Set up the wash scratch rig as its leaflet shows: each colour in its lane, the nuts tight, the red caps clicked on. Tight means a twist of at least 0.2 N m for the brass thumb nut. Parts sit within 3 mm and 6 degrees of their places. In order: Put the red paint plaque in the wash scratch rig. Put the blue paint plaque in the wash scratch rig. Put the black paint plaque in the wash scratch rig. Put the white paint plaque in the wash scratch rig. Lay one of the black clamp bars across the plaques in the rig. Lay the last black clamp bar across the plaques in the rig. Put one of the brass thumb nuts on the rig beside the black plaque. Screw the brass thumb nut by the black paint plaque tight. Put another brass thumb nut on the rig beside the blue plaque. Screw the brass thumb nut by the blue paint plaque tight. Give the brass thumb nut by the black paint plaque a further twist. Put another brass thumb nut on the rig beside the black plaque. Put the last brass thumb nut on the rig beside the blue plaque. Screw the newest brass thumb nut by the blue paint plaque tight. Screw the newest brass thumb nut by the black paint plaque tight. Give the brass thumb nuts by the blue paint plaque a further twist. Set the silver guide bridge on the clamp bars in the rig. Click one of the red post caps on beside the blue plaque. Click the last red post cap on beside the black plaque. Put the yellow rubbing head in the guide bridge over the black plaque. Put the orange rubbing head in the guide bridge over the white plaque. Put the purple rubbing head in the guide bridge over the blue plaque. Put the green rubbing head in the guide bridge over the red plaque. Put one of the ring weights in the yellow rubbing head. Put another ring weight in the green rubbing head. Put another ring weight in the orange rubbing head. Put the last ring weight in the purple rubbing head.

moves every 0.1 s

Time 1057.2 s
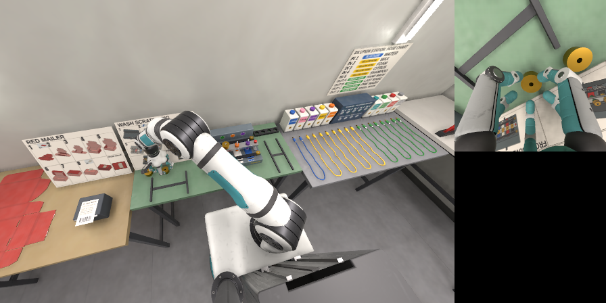C555 R407698361500600500473500596051t500466646i532490646m519527646r481527647l468490646e476575315 E486554

hold
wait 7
R500500500
R499502500
R499504499
R500504499
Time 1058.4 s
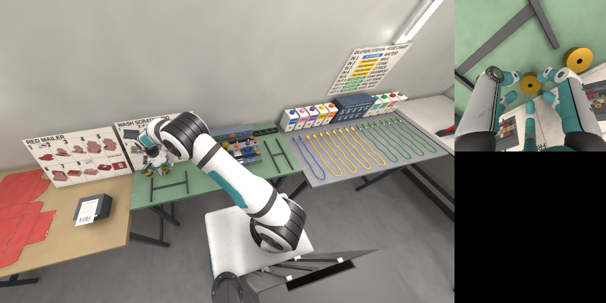C555 R407699361500600500473500596051t500466646i532490646m519527646r481527647l468490646e476576316 E486554

R501504500
R501504500
R501504500
R501504499
R501504499
